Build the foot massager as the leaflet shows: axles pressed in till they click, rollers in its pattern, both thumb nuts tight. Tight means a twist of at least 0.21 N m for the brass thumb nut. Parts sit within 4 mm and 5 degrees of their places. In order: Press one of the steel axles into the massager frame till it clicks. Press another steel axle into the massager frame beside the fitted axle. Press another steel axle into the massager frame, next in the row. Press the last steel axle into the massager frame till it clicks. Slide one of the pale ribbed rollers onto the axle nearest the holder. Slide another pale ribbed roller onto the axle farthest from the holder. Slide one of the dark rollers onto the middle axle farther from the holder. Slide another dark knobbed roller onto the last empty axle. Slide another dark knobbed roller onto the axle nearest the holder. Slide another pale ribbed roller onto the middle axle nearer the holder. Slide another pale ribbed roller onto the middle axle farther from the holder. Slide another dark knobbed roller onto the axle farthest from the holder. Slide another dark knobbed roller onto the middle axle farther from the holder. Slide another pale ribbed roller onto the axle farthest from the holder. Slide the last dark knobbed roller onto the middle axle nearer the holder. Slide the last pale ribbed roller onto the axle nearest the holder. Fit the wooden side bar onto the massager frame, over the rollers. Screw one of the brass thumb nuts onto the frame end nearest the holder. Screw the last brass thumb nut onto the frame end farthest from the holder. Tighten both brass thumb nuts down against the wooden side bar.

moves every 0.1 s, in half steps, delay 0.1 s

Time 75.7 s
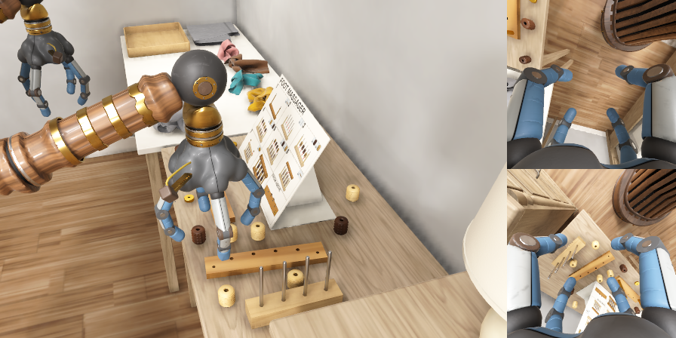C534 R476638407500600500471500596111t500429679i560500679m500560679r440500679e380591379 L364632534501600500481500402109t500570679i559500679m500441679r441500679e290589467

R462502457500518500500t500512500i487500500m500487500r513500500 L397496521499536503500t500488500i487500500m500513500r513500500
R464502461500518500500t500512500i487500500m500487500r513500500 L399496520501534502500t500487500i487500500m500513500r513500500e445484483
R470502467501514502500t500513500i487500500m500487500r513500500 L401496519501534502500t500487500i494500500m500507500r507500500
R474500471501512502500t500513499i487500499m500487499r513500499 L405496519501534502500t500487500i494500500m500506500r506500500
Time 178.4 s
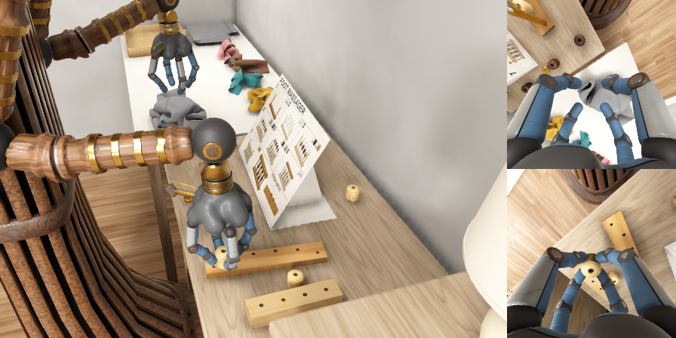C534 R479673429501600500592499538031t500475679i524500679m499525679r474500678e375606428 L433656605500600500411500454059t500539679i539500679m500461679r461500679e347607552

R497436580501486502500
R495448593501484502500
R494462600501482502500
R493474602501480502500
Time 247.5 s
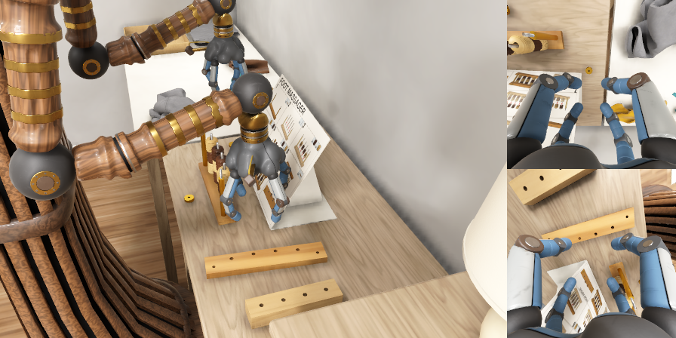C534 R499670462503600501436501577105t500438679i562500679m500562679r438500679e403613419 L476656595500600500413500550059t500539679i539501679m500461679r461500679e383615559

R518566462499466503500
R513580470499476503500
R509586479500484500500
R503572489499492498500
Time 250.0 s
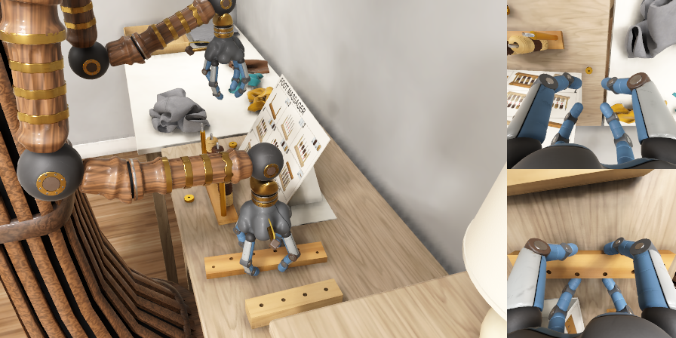C534 R502705454500600500419501559077t500452678i546497677m498548678r452503678e406614419 L476656595500600500413500550059t500539679i539501679m500461679r461500679e383615559

R498454501
R498426501i487506496r515493495
R497404504
R495394512501506502500i487507496m505486496r515491495
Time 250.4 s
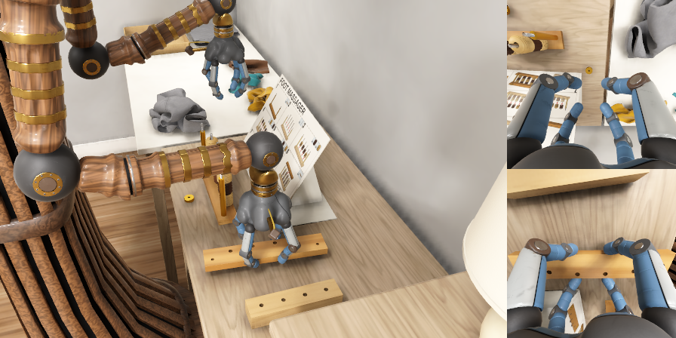C534 R502695454501600500419501559076t500452678i547497678m497547678r452503678e404613418 L476656595500600500413500550059t500539679i539501679m500461679r461500679e383615559

R494396522501512502500
R491404537500520500500
R486416552500528500500i487508496m506486495r515490495
R482432561499534503500
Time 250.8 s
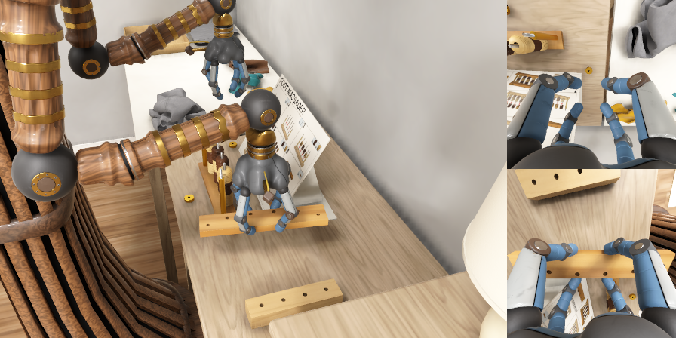C534 R501673459501600500425501566076t500452678i547497678m497548678r452503678e404613419 L476656594500600500413500550059t500539679i539501679m500461679r461500679e383615559

R480448566499536503500
R481462568501536502500t500510497i487509496r515489495
R482470570501536502500
R481480568501538502500i487510496m507486496r515488495
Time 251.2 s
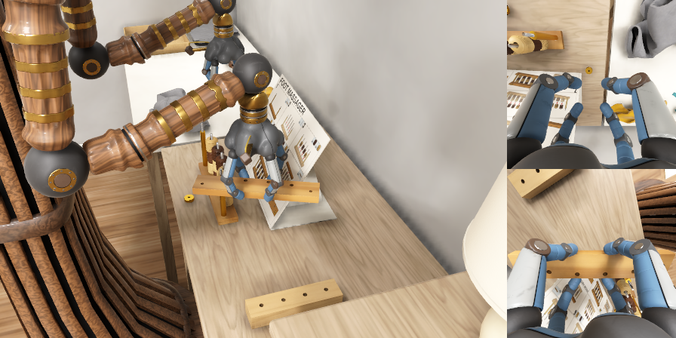C534 R497661473501600500445501584076t500452678i547498678m497547678r452503678e408614423 L476656595500600500413500550059t500539679i539501679m500461679r461500679e383615559

R479486569501538502500
R479492569503536501500
R481494568502536499500i488511496m508486496
R478496567500536500500
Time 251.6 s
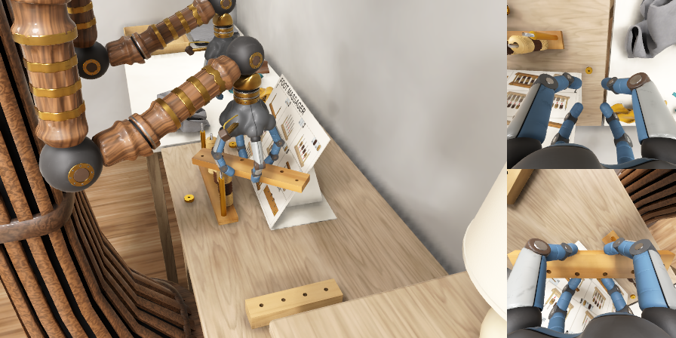C534 R493658488500600500472500596076t500452678i547498678m497547678r452502678e412615428 L476656595500600500413500550059t500539679i539501679m500461679r461500679e382615559

R478498567501536502500
R480498566503536501500m509486496
R480498566502536499500
R480498566502538499500
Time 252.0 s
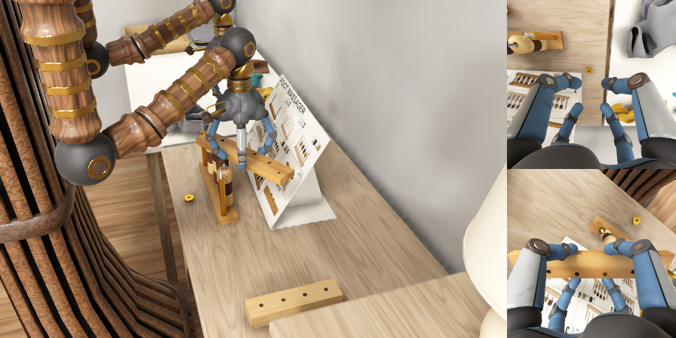C534 R488658506501600499504501600076t500452678i547498678m497548678r452502678e419616434 L476656595500600500413500550059t500539679i539501679m500461679r461500679e382615559

R481498568503538501500m510486495
R480498566503536501500
R479496565503534501500
R482498558503532501500
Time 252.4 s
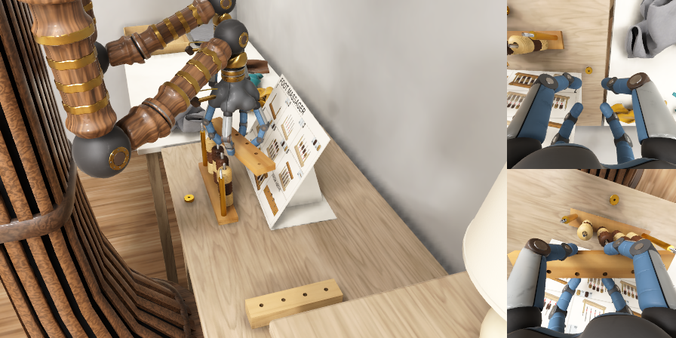C534 R484658519501600499529500596076t500452678i547498678m497547678r452502678e424616439 L476656595500600500413500550059t500539679i539501679m500461679r461500679e382615559

R485498547500528500500
R490496531502518499500i487511496m511486495
R493496516503508501500
R496498505503504501500
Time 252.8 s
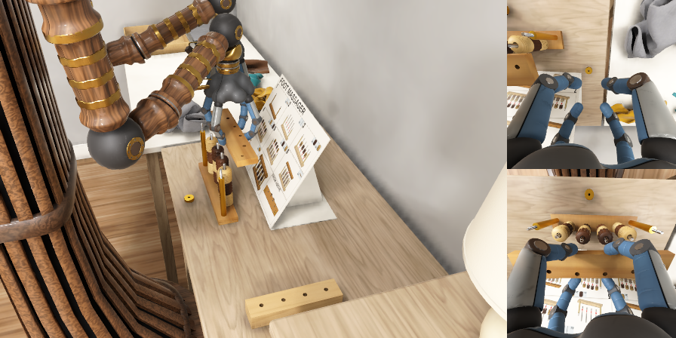C534 R481658530501600499548500588076t500452678i547498678m497547678r452502678e428615445 L476656595500600500413500550059t500539679i539501679m500461679r461500679e382615559

R499500498
R498502497t499511496m512486495
hold
hold
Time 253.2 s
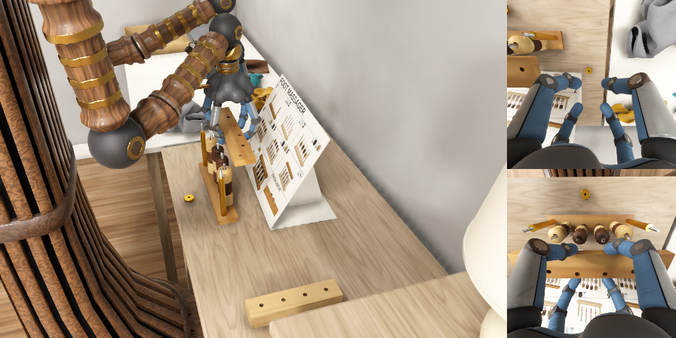C534 R481659531500600500550500587076t500452678i547498678m498547678r452502678e429615445 L476656595500600500413500550059t500539679i539501679m500461679r461500679e382615559

hold
hold
R482498492
R463500487
R452500484
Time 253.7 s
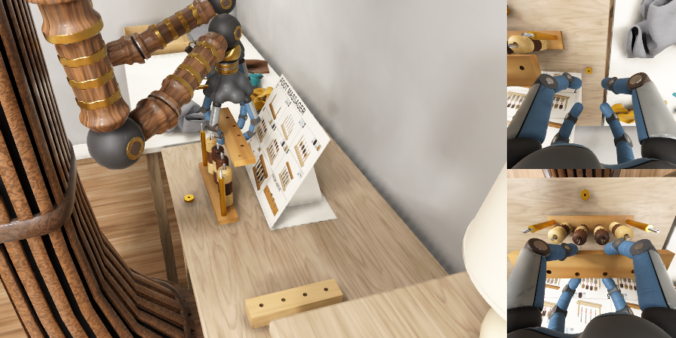C534 R480659531500600500550500587076t500452678i547498678m498547678r452502678e428615444 L476656595500600500413500550059t500539679i539501679m500461679r461500679e382615559

R449500483
R461506488
R474512491
R488510495
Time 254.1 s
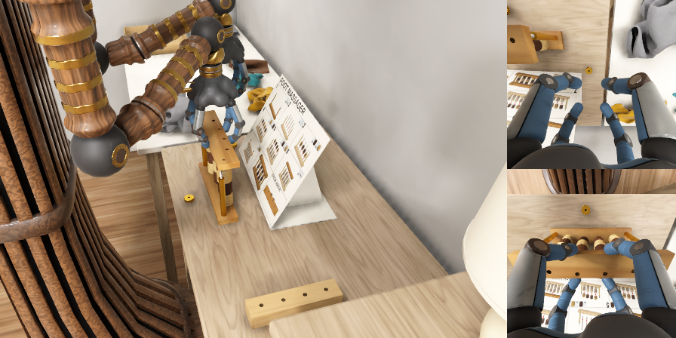C534 R469660528501600500550499587076t500452678i547498678m498547678r452502678e421616438 L476656595500600500413500550059t500539679i539501679m500461679r461500679e382615559

R495508496
R498506497
R499506498
R499506498
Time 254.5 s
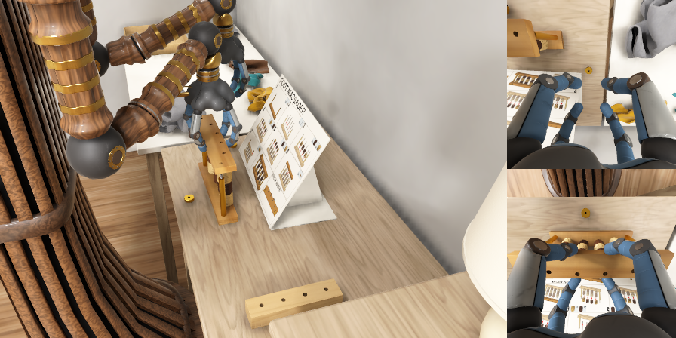C534 R468662528500600500550500587076t500452678i547498678m498548678r452502678e420616438 L476656595500600500413500550059t500539679i539501679m500461679r461500679e383615559

R499504498
R499502498
hold
hold
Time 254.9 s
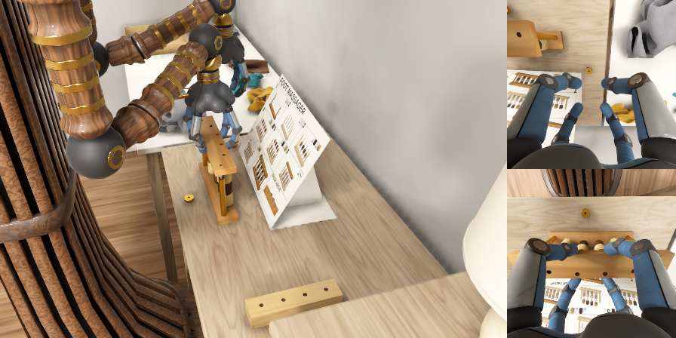C534 R468664528500600500550500587076t500452678i547498678m498547678r452502678e420616438 L476656595500600500413500550059t500539679i539501679m500461679r461500679e382615559

hold
R498502497
R498508497
R499510498
R499508498
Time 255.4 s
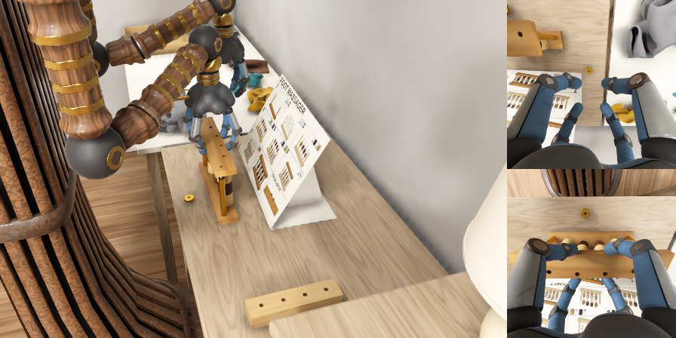C534 R468665528500600500550500587076t500452678i547498678m498547678r452502678e420616437 L476656595500600500413500550059t500539679i539501679m500461679r461500679e382615559

R499510498
R499512498
R499510498
R498508497
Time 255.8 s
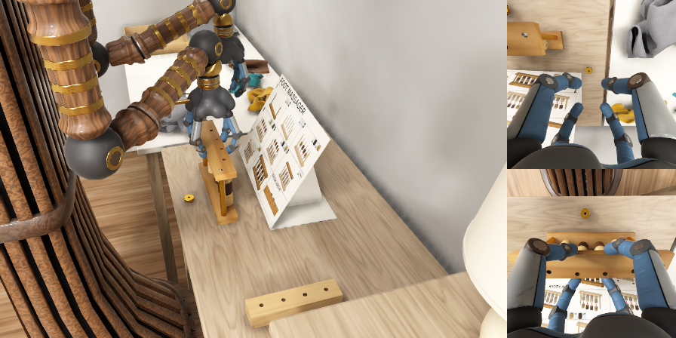C534 R468668528500600500550500587076t500452678i547498678m498547678r452502678e420616437 L476656595500600500413500550059t500539679i539501679m500461679r461500679e382615559

hold
hold
hold
R499502498t500505498i493504498m504493498r507496498
Rt500499500i499500500m500499500r501500500
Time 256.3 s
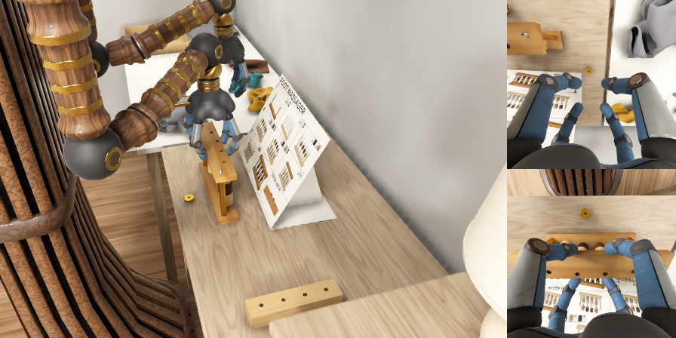C534 R468669528500600500550500587076t500452678i547498678m498547678r452502678e419616437 L476656595500600500413500550059t500539679i539501679m500461679r461500679e382615559

Ri501500500m500501500r499500500
R501500497t500499500i502501500m501502500r499499500
R501498497t500498500i503501500m501502500r498499500
R499494498t500497500i503501500m501503500r497499500
R499476498t500492500i510502500m502509500r491498500
